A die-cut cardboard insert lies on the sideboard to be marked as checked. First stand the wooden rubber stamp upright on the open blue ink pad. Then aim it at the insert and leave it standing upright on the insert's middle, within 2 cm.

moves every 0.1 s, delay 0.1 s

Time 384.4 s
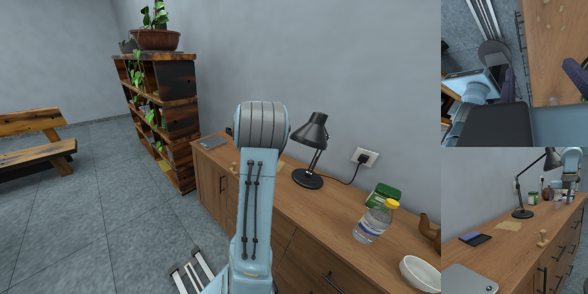C531 R531608389499600500577500564072e519528314

hold
B502500498
B509500491
B518500482
B527500473
B536501465
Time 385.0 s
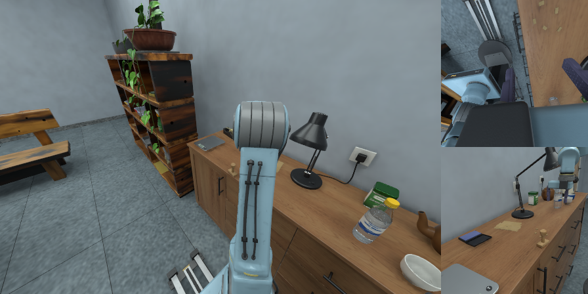C531 R531608389499600500577500564072e519528313

B543503458
B550504451
B556506446
B561509441
B564513438
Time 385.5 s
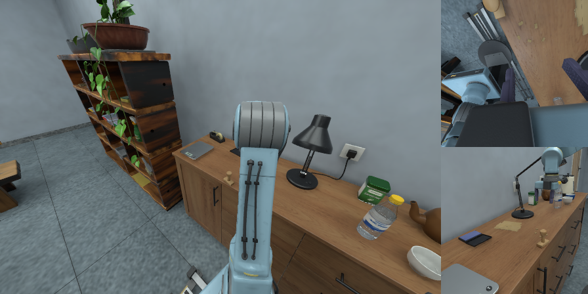C531 R531608389499600500577501564072e521528312

B565516437
B565519436
B563523436
B560525437
B556526440
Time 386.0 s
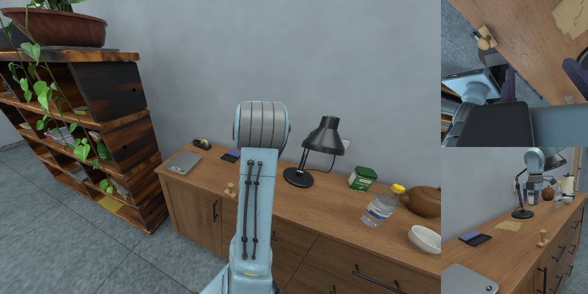C531 R531608389499600500577501564072e521528313

B550526445
B544526451
B537524457
B530521464
B522517472
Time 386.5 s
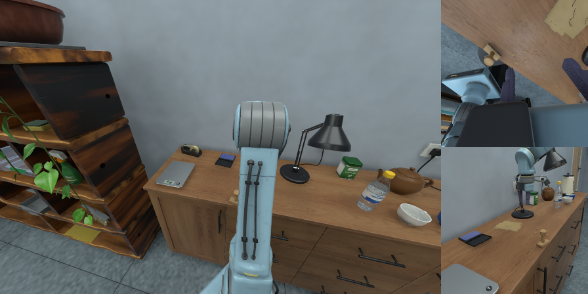C531 R531608389499600500577500564072e521528314

B514511480
B505504489
hold
hold
hold
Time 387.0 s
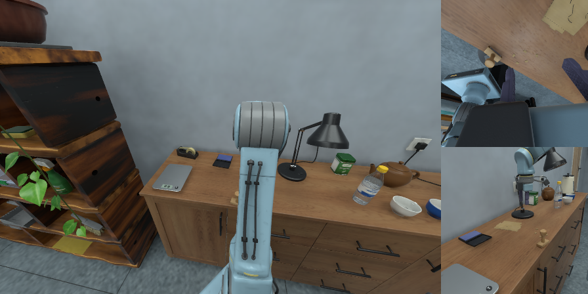C531 R531608389499600500577500564072e519528314

hold
hold
R493503492503507501500
R486507483505513502500
R482508478506516502500
R482510479507517502500
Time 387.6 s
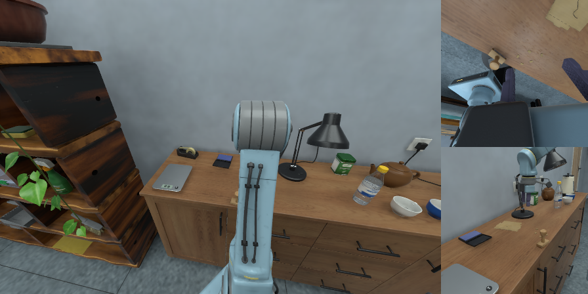C531 R528610385498600504583499557072e518526310

R482511478507518502500
R483512479507517502500
R483515481507517502500
R484516481507517502500
R486520484507518503500
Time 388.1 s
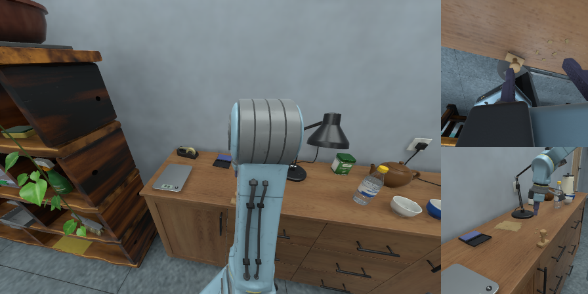C531 R519617374498598518596497526072e516522297

R489523487506517503500
R494523492505515502500
R497520496505513502500
R499512499503507501500
R500504500501502500500
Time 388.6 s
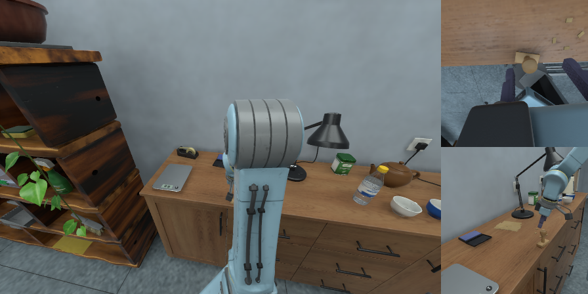C531 R514628368501596529600500496072e514522295

hold
R500500500
R500502500500500500494
R501512500
R502522500500500500491
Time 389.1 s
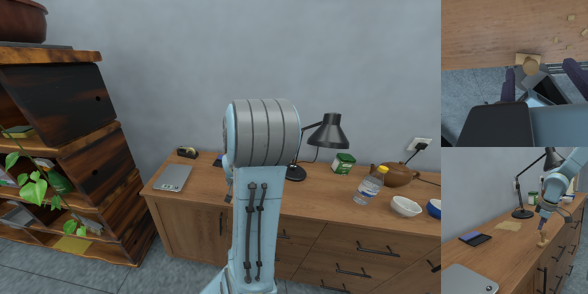C531 R514630368502595530600500494069e514522296

R503526500
R503524500500500500494
R504520500
R504514500
R502507499
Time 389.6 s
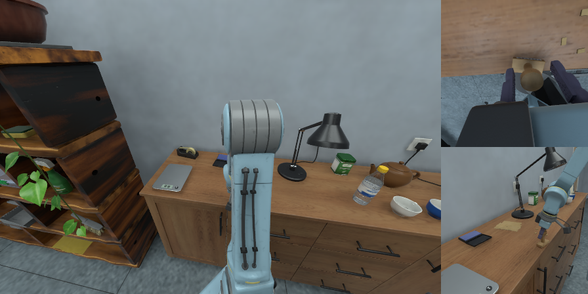C531 R515642368502596529600500494054e513526307

hold
hold
hold
R503500500500500500485
R504500499500500500461
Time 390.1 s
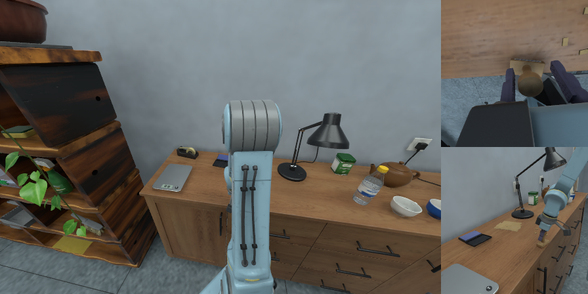C531 R516644368502595530600500494054e513526309

R503500499
hold
hold
R500498501
R500489502
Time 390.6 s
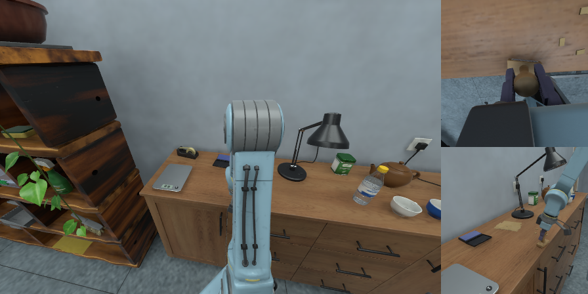C531 R517644367502596530600500494030e514526309

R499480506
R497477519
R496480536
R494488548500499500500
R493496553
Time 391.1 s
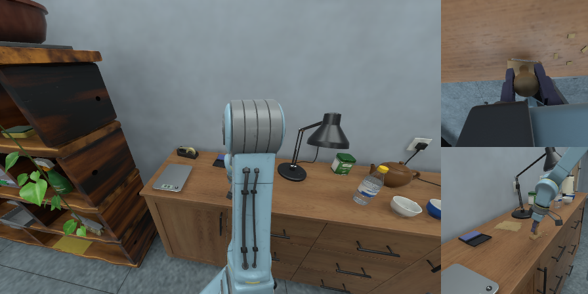C531 R516634379502596529600500495030e514525307

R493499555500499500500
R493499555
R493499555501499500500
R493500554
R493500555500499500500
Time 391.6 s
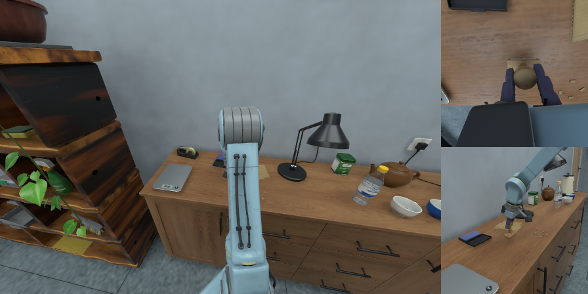C531 R512633409501596529600500497018e511534327

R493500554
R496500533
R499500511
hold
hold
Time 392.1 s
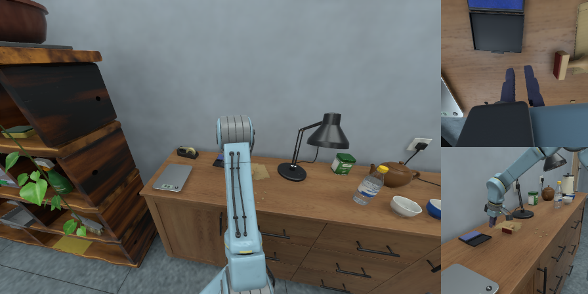C531 R509633427501596529600500498015e509544341

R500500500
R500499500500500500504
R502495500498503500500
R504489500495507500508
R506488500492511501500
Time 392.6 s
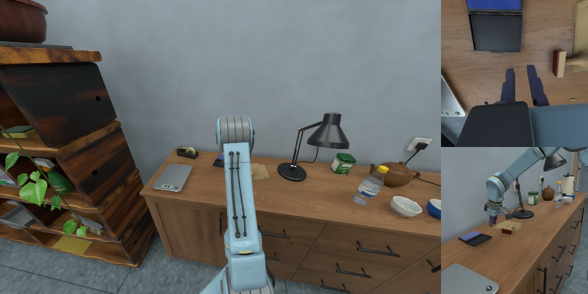C531 R510631427502596527600500494021e509544341

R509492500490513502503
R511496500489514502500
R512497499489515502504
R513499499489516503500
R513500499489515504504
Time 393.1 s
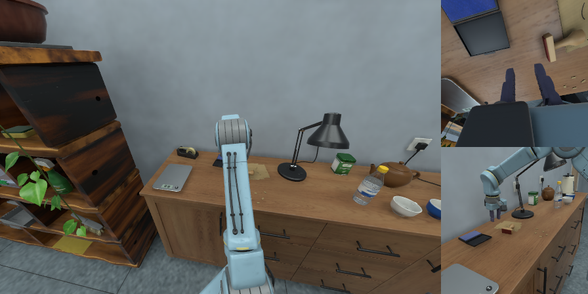C531 R515627426503600508595500468031e508548346

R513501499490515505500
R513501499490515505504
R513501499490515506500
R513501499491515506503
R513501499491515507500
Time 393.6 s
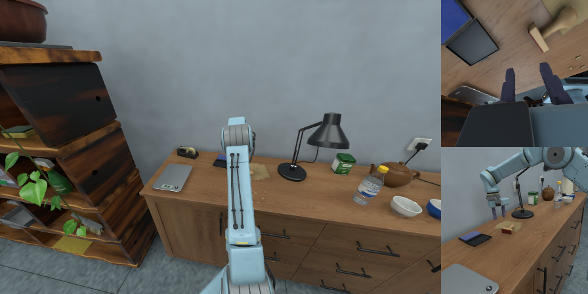C531 R522628426492599489582500442041e513556353

R513501499491515507504
R513502499492515508500
R512500499493515508504
R513501499493515509500
R513501499494515510504
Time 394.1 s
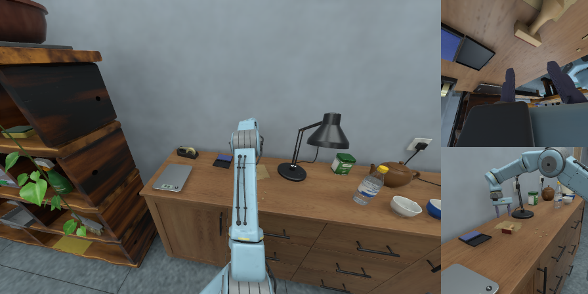C531 R529628426473594479562500421050e522563359

R513501499494515510500
R513500499494515510503
R513501499495515510500
R513501499496515510504
R512502499496515511500
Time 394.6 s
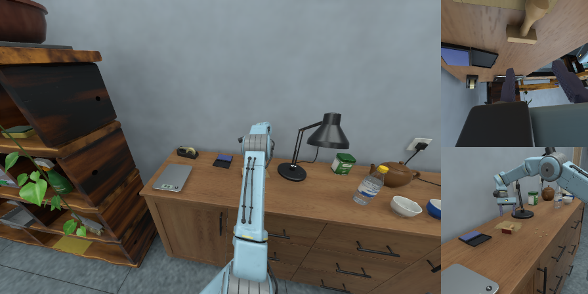C531 R536628425450585480537500407059e532568361

R513503499497515511504
R513503499498515511500
R512503499498515511504
R511506499499515511500
R510508499500515511503
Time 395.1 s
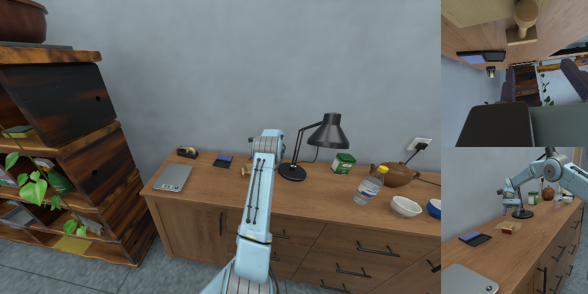C531 R543630425430571494509500400069e542570359

R508511499500511508500
R506516500500505503500
R503513500
R501505499500500500500
hold
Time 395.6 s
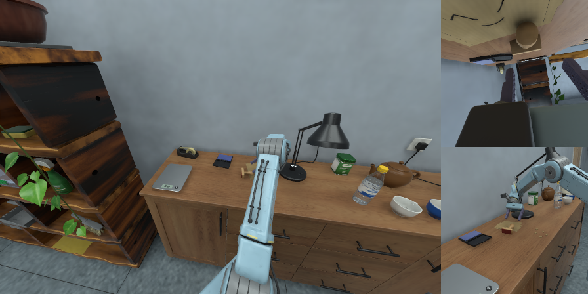C531 R546636424423564504495500400072e546571359

hold
R500513499500501500494
R499525498500502500487
R499528498
R500522497500501500489
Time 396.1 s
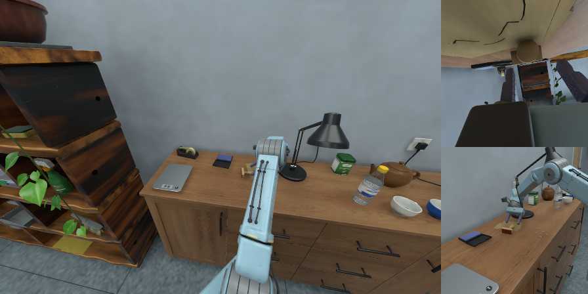C531 R546643424423564505494500400059e546573360

R500517496
R500512495
R499506497
R500502499
hold
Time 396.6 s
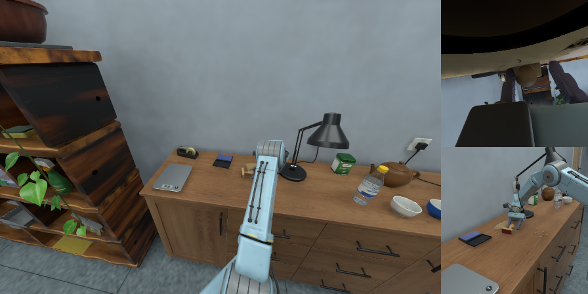C531 R546650422423564505493500400052e546575361

hold
R500500499500500500486
R500500498500500500464
hold
hold
hold
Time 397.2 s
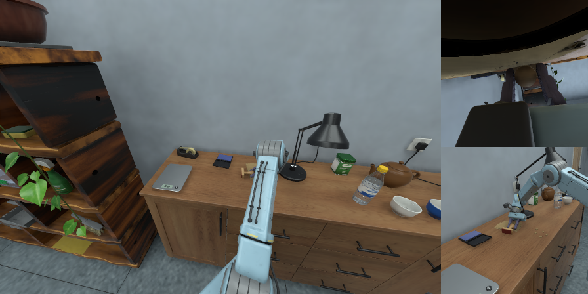C531 R546650422424564505493500400031e546575361

R500498500
R500489500
R500479500
R500471500500498498500
R499466500500495495500
